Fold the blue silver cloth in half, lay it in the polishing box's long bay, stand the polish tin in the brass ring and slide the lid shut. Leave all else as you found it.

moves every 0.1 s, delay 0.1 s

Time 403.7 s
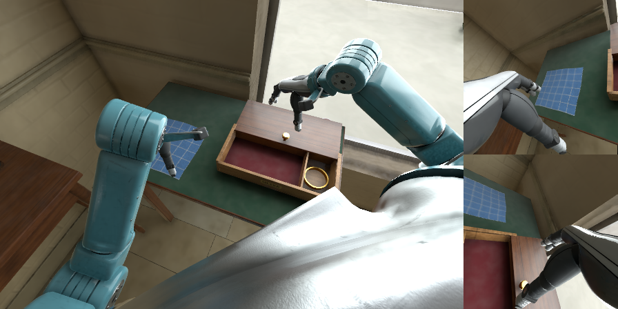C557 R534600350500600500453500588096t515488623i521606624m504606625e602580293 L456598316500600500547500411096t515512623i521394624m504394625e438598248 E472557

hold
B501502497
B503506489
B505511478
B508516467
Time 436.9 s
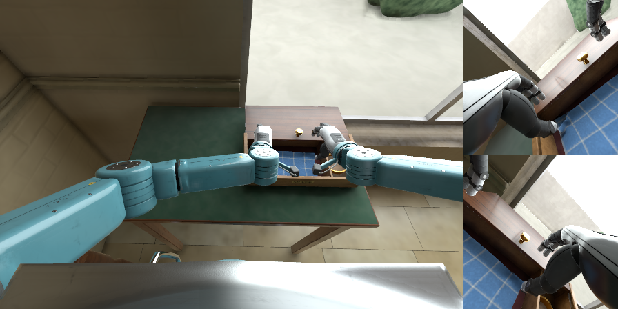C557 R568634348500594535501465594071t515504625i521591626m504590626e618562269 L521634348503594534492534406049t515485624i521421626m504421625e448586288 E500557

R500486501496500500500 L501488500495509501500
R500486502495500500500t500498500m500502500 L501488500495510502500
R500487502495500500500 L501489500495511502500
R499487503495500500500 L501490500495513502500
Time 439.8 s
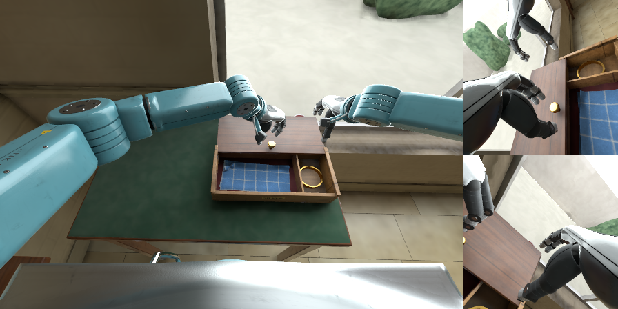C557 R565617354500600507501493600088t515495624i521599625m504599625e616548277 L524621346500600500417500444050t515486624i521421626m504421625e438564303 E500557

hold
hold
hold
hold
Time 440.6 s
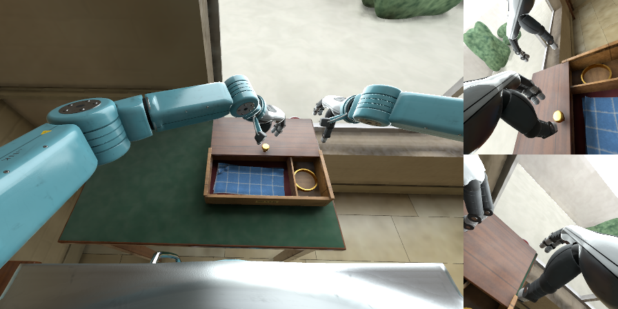C557 R566617354500600507501493600088t515495624i521599625m504599625e616548278 L525621346500600500417500444050t515486624i521421626m504421625e439564303 E500557

hold
L500503500
L500507500
L500510500
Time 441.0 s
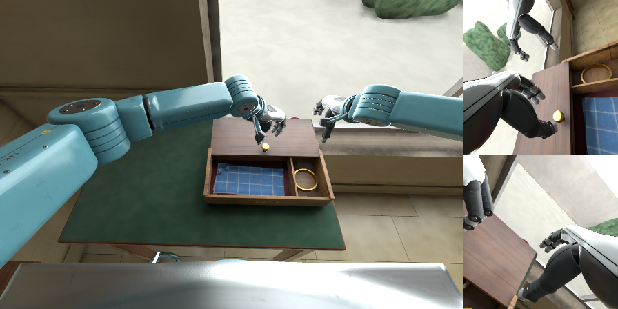C557 R566617354500600507501493600088t515495624i521599625m504599625e616548278 L525621346500600500417500444050t515486624i521421626m504421625e439564303 E500557

L501512499
L501514499
L501515500
L501514501
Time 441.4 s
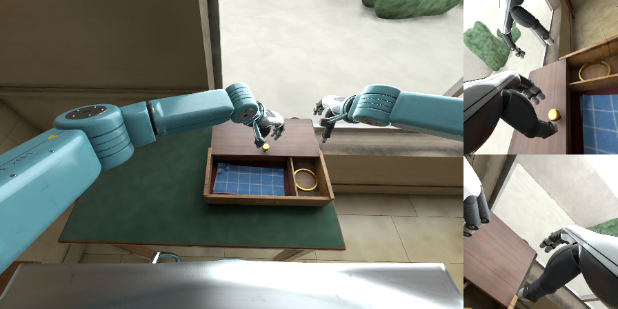C557 R566617354500600507501493600088t515495624i521599625m504599625e616548278 L525626346500600500417500444050t515486624i521421626m504421625e440566302 E500557

L500514501
L500513500
L501513500
L501511500
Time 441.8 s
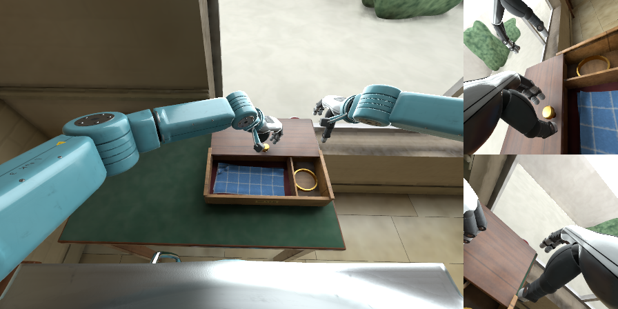C557 R566617354500600507501493600088t515495624i521599625m504599625e616548278 L525632346500600500417500444050t515486624i521421626m504421625e442569300 E500557

L500508500
hold
hold
hold
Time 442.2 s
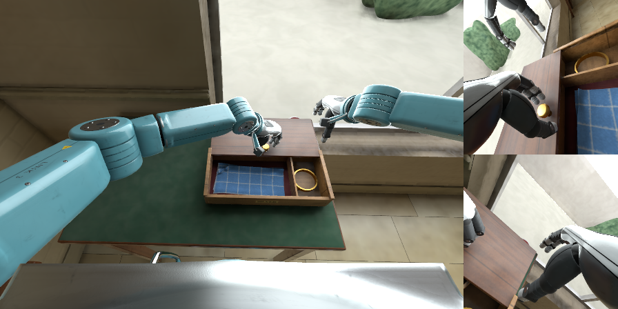C557 R566617354500600507501493600088t515495624i521599625m504599625e616548278 L525636346500600500417500444050t515486624i521421626m504421625e443571299 E500557

Lt500494500i500505500m500505500
hold
Li500506500m500505500
Lt500495500i500506500m500505500
Lt500496500i500506500m500505500
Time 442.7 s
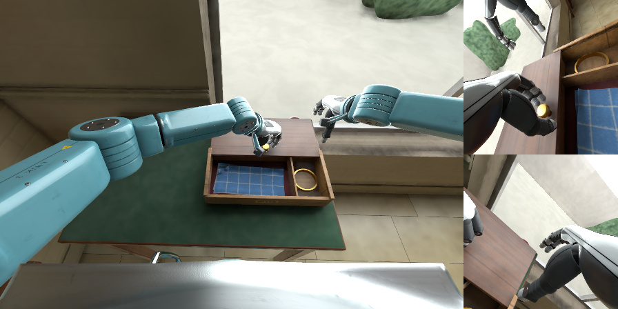C557 R566617354500600507501493600088t515495624i521599625m504599625e616548278 L525636346500600500417500444040t515481624i521426626m504426625e443571299 E500557

Lt500496500i500506500m500505500
Lt500496500i500507500m500505500
Lt500496500i500507500m500505500
Lt500495500i500507500m500505500
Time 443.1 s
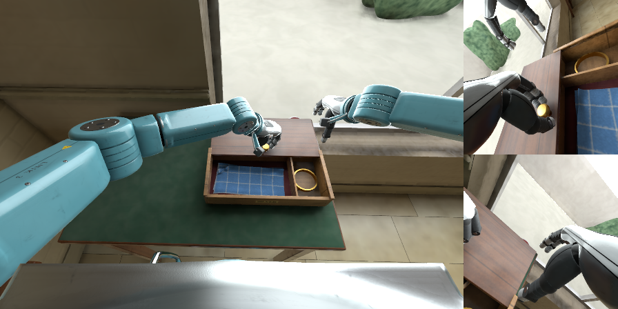C557 R566617354500600507501493600088t515495624i521599625m504599625e616548278 L525636346500600500417500444029t515476625i521433626m504431625e443571299 E500557

Lt500495500i500502499m500505500
L500501500t500495500i500501499m500502500
Lt500495500m500499500
Lt500496499i500506499m500502499
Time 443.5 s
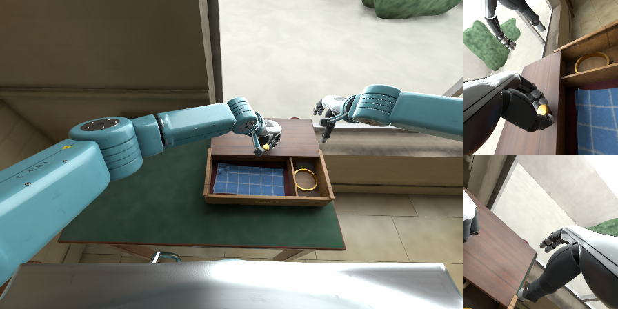C557 R566617354500600507501493600088t515495624i521599625m504599625e616548278 L525636346500600500417500444021t515471625i521436626m504435626e443571299 E500557

Lt501490497i499511497m500505498
L500500500t501485495i499514496m500507497
Lt501488496i499511497m501506498
hold
hold
Lt501487496i499512496
Lt501485496i499513496m500506498
Lt501483495i499514496
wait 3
R499500504 L499500498
R498500508 L499500497
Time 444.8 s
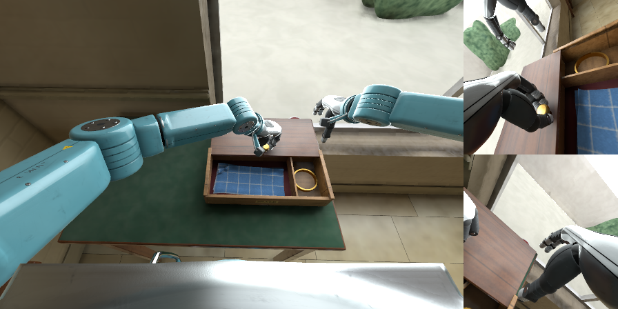C557 R566617354500600507501493600088t515495624i521599625m504599625e616548278 L525636346500600500417500444018t515470624i521438626m504436625e443571299 E500557

R497500512 L499500495
R497500514 L499500493
R497501516 L499500492
R497502517 L499501492
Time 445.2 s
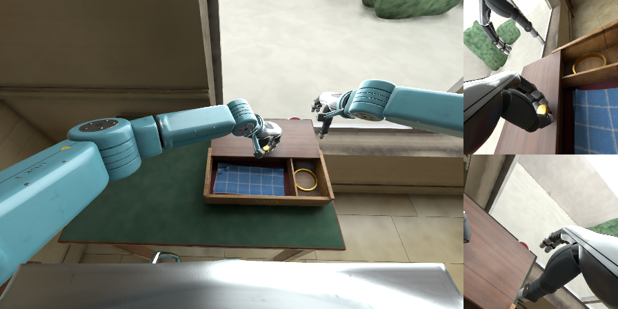C557 R565617359500600507501493600088t515495624i521599625m504599625e614549281 L525636344500600500417500444018t515470624i521438626m504436625e442571299 E500557

R496503517 L499501491
R495504517 L499500491
R496505518 L499500491
R496505519 L499500490
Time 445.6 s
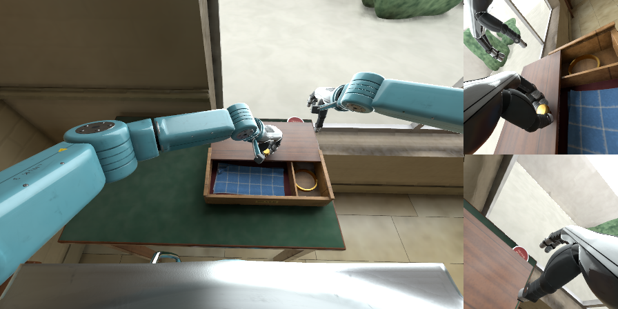C557 R563618366500600507501493600088t515495624i521599625m504599625e609550285 L525636341500600500417500444018t515470624i521438626m504436625e440572299 E500557

R496506518 L499500490
R497507517 L499500491e495499501
R497507516 L499500490
R497508514e487501510 L499499490
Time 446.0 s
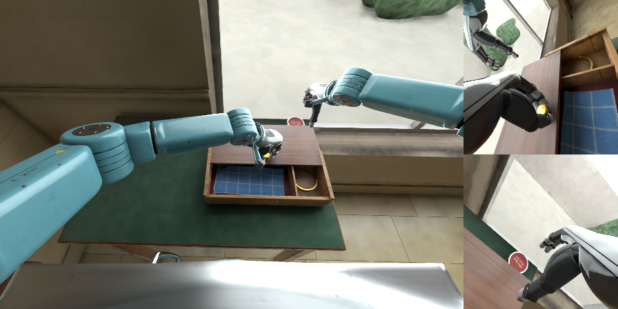C557 R562621374500600507501493600088t515495624i521599625m504599625e603552290 L525636337500600500417500444018t515470624i521438626m504436625e438573299 E500557

R497508513 L499499491
R498509512 L499499491
R499511510 L499500491
R499512509 L499500491
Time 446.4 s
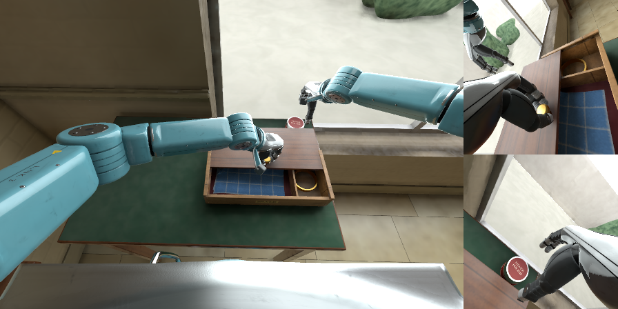C557 R561624379500600507501493600088t515495624i521599625m504599625e598553294 L525636333500600500417500444018t515469624i521438626m504436625e436573298 E500557

R498512508 L499500491
R499512507 L499499492
R499510506 L499499493
R499509505 L499500494
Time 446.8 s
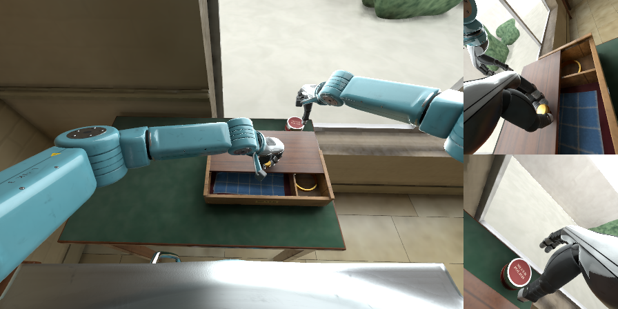C557 R560630383500600507501493600088t515495624i521599625m504599625e593556296 L525636330500600500417500444018t515469624i521438626m504436625e435574298 E500557

R499509503 L499500495
R500508502 L499500495
hold
R500501501
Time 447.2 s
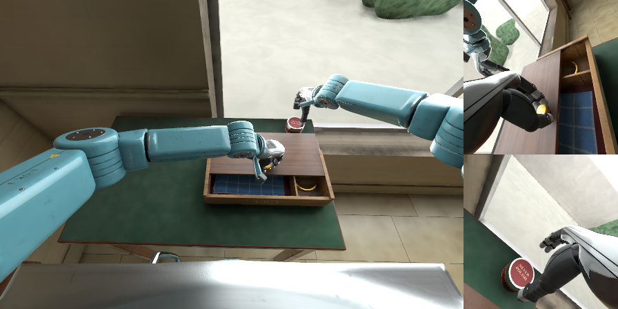C557 R560633384500600507501493600088t515495624i521599625m504599625e590558297 L525636328500600500417500444018t515469624i521438626m504436625e434575297 E500557

hold
hold
R500502500
R500505500
